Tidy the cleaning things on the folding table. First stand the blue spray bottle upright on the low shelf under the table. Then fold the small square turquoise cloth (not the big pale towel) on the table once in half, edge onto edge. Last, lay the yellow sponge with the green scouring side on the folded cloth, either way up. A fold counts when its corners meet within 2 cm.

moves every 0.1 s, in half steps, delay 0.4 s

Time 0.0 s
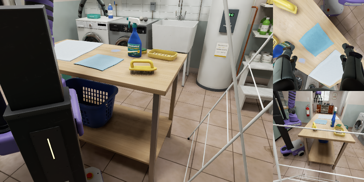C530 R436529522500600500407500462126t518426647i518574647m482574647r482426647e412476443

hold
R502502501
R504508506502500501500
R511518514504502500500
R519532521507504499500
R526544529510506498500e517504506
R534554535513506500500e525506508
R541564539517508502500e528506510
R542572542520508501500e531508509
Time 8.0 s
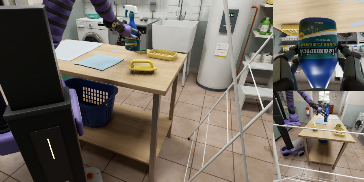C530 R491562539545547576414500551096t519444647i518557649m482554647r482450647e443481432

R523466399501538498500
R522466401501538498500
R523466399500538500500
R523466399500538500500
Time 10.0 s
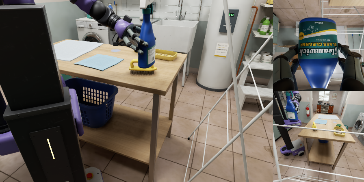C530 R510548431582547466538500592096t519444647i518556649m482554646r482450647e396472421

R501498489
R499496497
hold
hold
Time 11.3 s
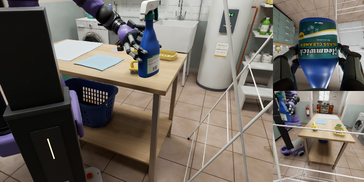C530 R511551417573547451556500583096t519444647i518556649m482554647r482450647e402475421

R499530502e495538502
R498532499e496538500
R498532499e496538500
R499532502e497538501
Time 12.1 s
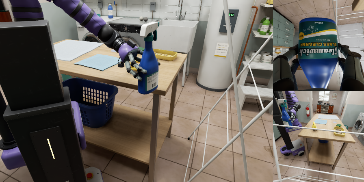C530 R511570417573547451556500583096t519444647i518556649m482554647r482450647e404491421

R499532502i501470499m501460495r501534495e496538500
R498534499i501470499m501460495r501534495e497538501
R498532499i501470499m501460495r501534496e497538501
R499532502i501470499m501460495r501534496e497538501
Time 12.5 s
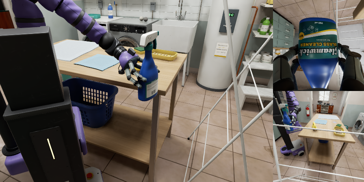C530 R511579417573547451556500583096t519444647i518556649m482554647r482450647e404500421

R499532502i501470499m501460495r501534496e497538501
R498534499i501470499m501460495r501534496e498538499
R498534499i501470499m501460495r501534496e497538501
R499532502i501470499m501460495r501534496e497538501
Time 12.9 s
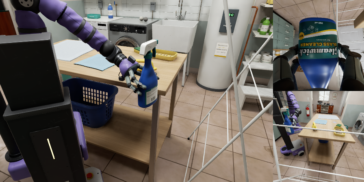C530 R511587417573547451556500583096t519444647i518556649m482554647r482450647e404508421

R500532500i501470499m501460495r501534496e497538501
R498530499i501470499m501460495r501534496e493540501
R497520501i501470499m501460495r501534496e488538501
R499508502i501470499m501460495r501534496e493522501
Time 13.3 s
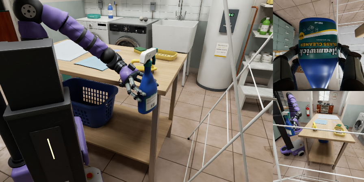C530 R511595417573547451556500583096t519444647i518556649m482554647r482450647e404516421

Ri501470499m501460495r501534496e499506502
Ri501470499m501460495r501534496
Ri501470499m501460495r501534496
Ri501470499m501460495r501534496
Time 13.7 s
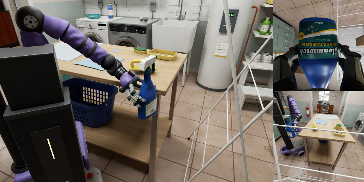C530 R511602417573547451556500583096t519444647i518556649m482554647r482450647e402525421

Ri501470499m501460495r501534496
R497500501i501470499m501460495r501534496
R498506499i501470499m501460495r501534496e497510501
R500516500i501470499m501460495r501534496e497522501
R500526500i501470499m501460495r501534496e497532501
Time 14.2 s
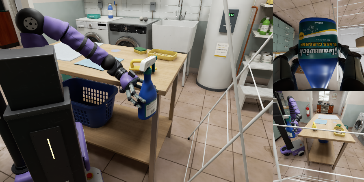C530 R511603417573547451556500583096t519444647i518556649m482554647r482450647e402525421

R499534502i501470499m501460495r501534496e500538500
R497542501i501470499m501460495r501534496e504540500
R498544499i501470499m501460495r501534496e506538501
R500540500i501470499m501460495r501534496e504538500
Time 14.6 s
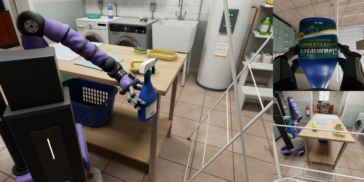C530 R511605417573547451556500583096t519444647i518556649m482554647r482450647e402528421

R499536502i502470499m501460495r501534496e500540500
R499534502i502470499m501460495r501534496e497540501
R498532499i502470499m501460495r501534496e495540502
R498534499i502470499m501460495r501534496e497540501
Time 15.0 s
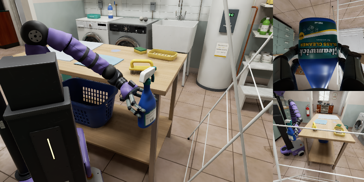C530 R511616417573547451556500583096t519444647i518556649m482554647r482450647e403536421

R497534501i502470499m501460495r501534496e497538501
R499534502i502470499m501460495r501534496e499538502
R500532500i502470499m501460495r501534496e497538501
R500536500i502470499m501460495r501534496e500540500
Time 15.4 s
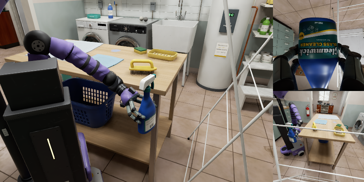C530 R511624417573547451556500583096t519444647i518556649m482554647r482450647e404545421

R498534499i502470499m501460495r501534496e497540501
R498536499i502470499m501460495r501534496e497538501
R499532502i502470499m501460495r501534496e497538501
R499534502i502471499m501460495r502534496e498538499
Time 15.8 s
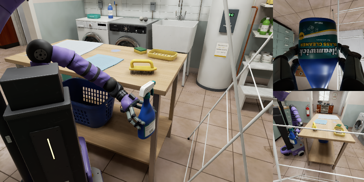C530 R511633417573547451556500583096t519444647i518556649m482554647r482450647e404553421

R498532499i502471499m502460495r502534496e497538501
R500534500i502471499m502460495r502534496e497538501
R500534500i502470499m502460495r502534496e499540502
R499536502i502471499m502460495r502534496e497540501
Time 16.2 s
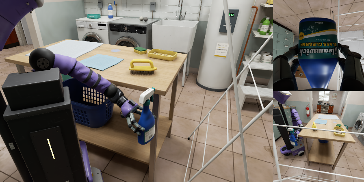C530 R511641417573547451556500583096t519444647i518557649m482554647r482450647e404561421

R497536501i502471499m502460495r502534496e497540501
R498530499i502471499m502460495r502534496e493540501
R498522499i502471499m502460495r502534496e488540501
R499510502i502471499m502460495r502534496e493526501
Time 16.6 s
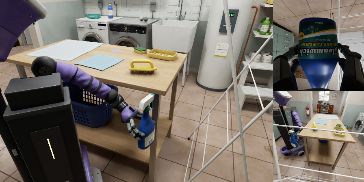C530 R511650417573547451556500583096t519444647i518557649m482554647r482450647e404570421

R499502502500500500500i502471499m502460495r502534496e499510502
Ri502471499m502460495r502534496
Ri502471499m502460495r502534496
Ri502471499m502460495r502534496
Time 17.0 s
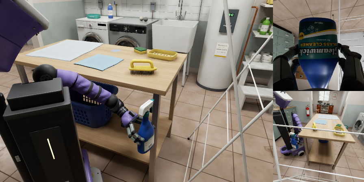C530 R511657417573547451556500583096t519444647i518557649m482554647r482450647e403579421

Ri502471499m502460495r502534496
R498498504i502471499m502460495r502534496
R495504511i502471499m502460495r502534496
R486512522i502471499m502460495r502534496
R476522542i502471499m502460495r502534496
R470530559500502500500i502471499m502460495r502534496
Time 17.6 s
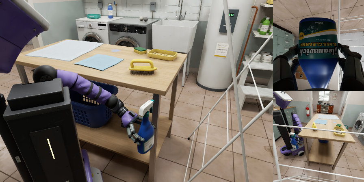C530 R511657417573547451556500583096t519444647i518557649m482554647r482450647e402580421

R463540571i502471499m502460495r502534496
R461546576500500500500i502471499m502460495r502534496
R467544577500494500500i502471499m502460495r502534496
R478542577500488500500i502471499m502460495r502534496
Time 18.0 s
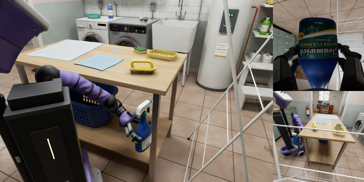C530 R507661424573547451556500583096t519444647i518557649m482554647r482450647e405580421

R494540578500480500500i502471499m502460495r502534496
R505540577500474500500i502471499m502460495r502534496e567518519
R513538574500468500500i502471499m502460495r502534496
R519536573502466501500i502471499m502460495r502534496
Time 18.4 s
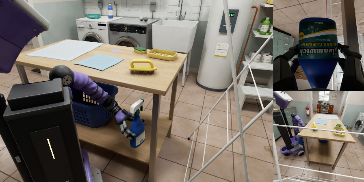C530 R500670439574547452555500584096t519444647i518557649m482554647r482450647e418581424

R518534574502464501500i502471499m502460495r502534496
R519536573500464500500i502471499m502460495r502534496
R519540573500464500500i502471499m502460495r502534496e559530517
R520546571500464500500i502471499m502460495r502534496
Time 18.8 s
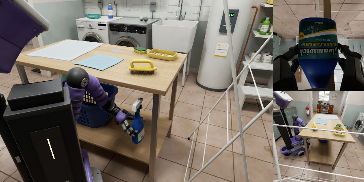C530 R502680458583546469535500594096t519444647i518557649m482554647r482450647e433585428

R520554566500464500500i502471499m502460495r502534496
R516562565500464500500i502471499m502460495r502534496
R515570562500464500500i502471499m502460495r502534496e573558520
R516572560500464500500i502471499m502460495r502534496e576566514
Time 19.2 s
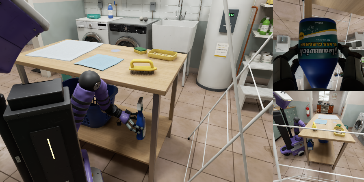C530 R506690475588547492508500600096t519444647i518557649m482554647r482450647e445591433

R519574559500464500500i502471499m502460495r502534496
R519574559500464500500i502471500m502460495r502534496
R517574558500464500500i502471500m502460495r502534496e558572510
R516570556500466500500i502471499m502460495r502534496e555570503
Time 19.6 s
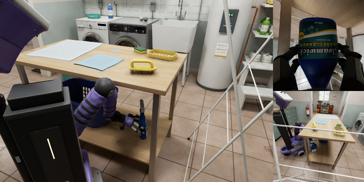C530 R510705491587547516481500598096t519444647i518557649m482554647r482450647e460602438

R516562547500470500500i502471499m502460495r502534496e542562501
R515552537500476500500i502471499m502460495r502534496e530552502
R512540524500486500500i502471499m502460495r502534496e523542503
R509528514500492500500i502471499m502460495r502534496
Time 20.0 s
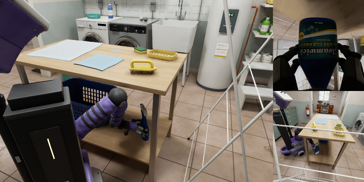C530 R514722505579547539456500590096t519444647i518557649m482554647r482450647e475618442

R506518505i502471500m502460495r502534496
R504514502i502471500m502460495r502534496
R503508499i502471499m502460495r502534496
R501504498i502471500m502460496r502534496
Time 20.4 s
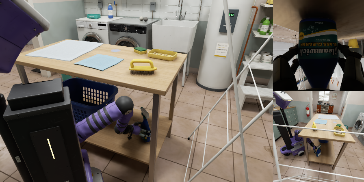C530 R516733512573547550443500582096t519444647i518557649m482554647r482450647e483631444

Ri502471500m502461496r502534496
Ri502471500m502461496r502534496
Ri502471500m502460496r502534496
Ri502471500m502460496r502534496
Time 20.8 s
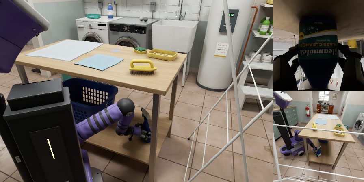C530 R517737513572547551442500581096t518444647i518557649m482554647r482450647e484634444

R498506499t499515500i501481501m501474499r501523499
Rt500504501i500496501m500494501r500505501
Rt500499500i500501500m500501500r500499500
Rt500499500i500501500m500501500r500499500
Rt500498500i500501500m500501500r500499500
Rt500498500i500502500m500502500r500499500
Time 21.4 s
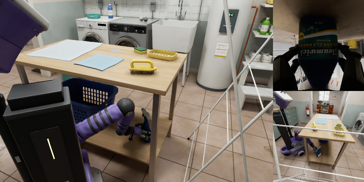C530 R517737514572547551442500581097t518444647i518557649m482554647r482450647e484634444

Rt500493500i500508500m500507500r500491500
Rt500491499i500512499m500511500r500484499
Rt500494500i500510499m500508500r500487500
Rt500498500i500504499r500494500
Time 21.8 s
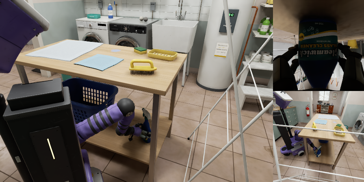C530 R517738513572547551442500581102t518442647i518559648m482557647r482447647e484634445

Ri500500499r500501500
Ri500498499r500501500
R498498499t500496500i500502499m500504500r500497500
R490498493t500495500m500505500r500495500
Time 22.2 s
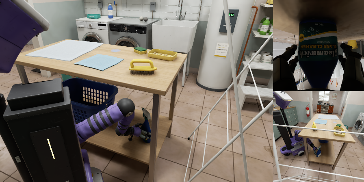C530 R517738513572547551442500581120t518434647i518569648m482565647r482435647e484635445

R479498485i500502500
R464500475e501498494
R450498465e503500490
R447494459498498504500e498488486
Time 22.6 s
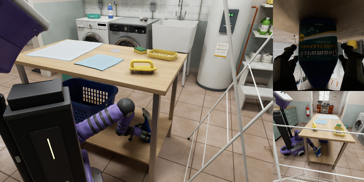C530 R517738513572547551442500581125t518430647i518571647m482569647r482431647e484635445

R454488458496494507500e493470478
R468484461492488512500e485450463
R482478468487482516500e474432450
R494472472484476519500e462420442
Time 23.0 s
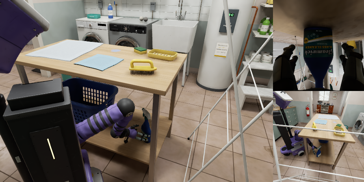C530 R508737507572547551442500581126t518428647i518572647m482572647r482428647e484634443

R499468475481476519500e452418444
R501466471478478520500
R498464465478482520500t500504500i500496500m500496500r500504500
R490460454477490519500t500509500i500491500m500490500r500509500
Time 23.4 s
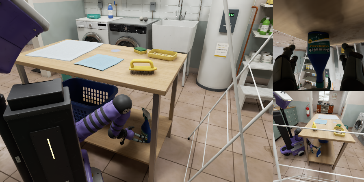C530 R501733499560558555433500574126t518428647i518572647m482572647r482428647e481624436

R481456441476500521500t500511500i500489500m500488500r500511500
R474452428475510523500t500509500i500489500m500489500r500511500
R471450420475514523500t500507500i500489500m500489500r500511500
R470450419476514524500t500505500i500489500m500489500r500511500
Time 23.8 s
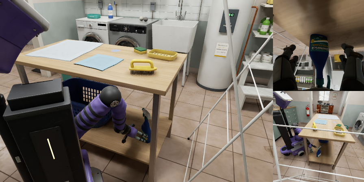C530 R500726491543574552423500564123t518431647i518570647m482569647r482431647e469606425

R469446416476514524500t500505500i500489500m500489500r500511500
R469442416476510524500t500506500i500489500m500489500r500511500
R472442416476504524500t500508500i500489500m500489500r500511500
R472440414476500524500t500508500i500496500m500495500r500504500
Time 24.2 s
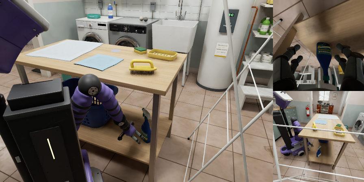C530 R494716475532588534427500569096t518443647i518555647m482554647r482445647e447590423

R472440418476498524500t500509500i500495500m500496500r500505500
R476446429480498521500t500509500
R481458441484498519500t500500499i500494499m500494499r500506499
R488472458487498511500t500500499i500499500m500499500r500501500
